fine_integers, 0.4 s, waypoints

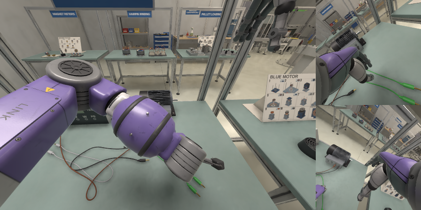R 442 -200 487, 0 0 -100, 100 0 0, 96, tips 15 -12 123, 21 106 124, 4 106 125, -13 107 122. L 368 -71 100, 1 -4 -100, -100 0 -1, 23, tips 15 -28 124, 24 -66 125, 6 -65 125, -10 -41 66. Base. Camera 153 3 521, 78 4 -63, 5 -100 0
44235,-19952,48660,22203,22207,32,9600,1494,-1204,12306,2111,10565,12424,395,10633,12532,-1255,10668,12163,36795,-7114,10025,22012,-22061,551,2294,1487,-2770,12432,2411,-6594,12526,647,-6534,12488,-980,-4065,6567,0,0,0

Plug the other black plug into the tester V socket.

44108,-19845,48758,22210,22206,9,9600,1492,-1200,12307,2112,10562,12425,393,10631,12533,-1256,10666,12164,36829,-7074,9996,22024,-22060,554,2238,1481,-2750,12434,2477,-6598,12577,645,-6540,12485,-982,-4064,6577,-230,6504,376
